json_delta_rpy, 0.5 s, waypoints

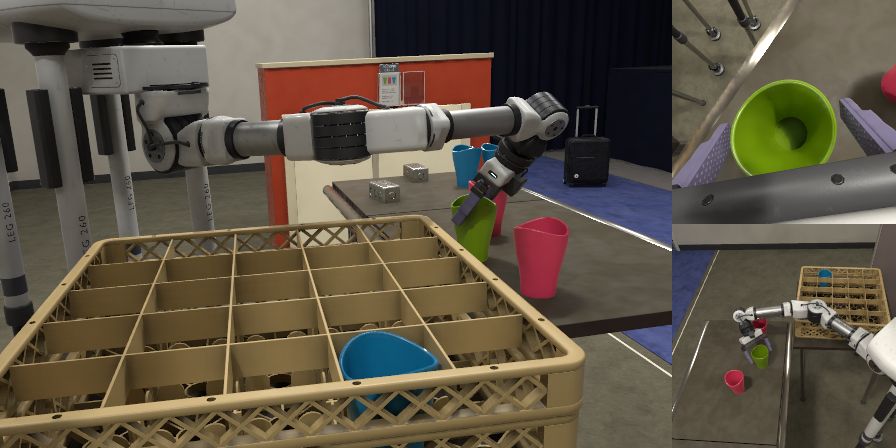R 701 301 857, -58 3 -81, 1 100 2, 108. Camera 1135 -787 1151, -55 79 -26, 83 56 -4

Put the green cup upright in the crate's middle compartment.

{"arm": {"position": {"x": 1.1, "y": -1.0, "z": 55.1}, "rotation": {"roll": 1.9, "pitch": -14.9, "yaw": 12.9}, "grip": 0.63}}
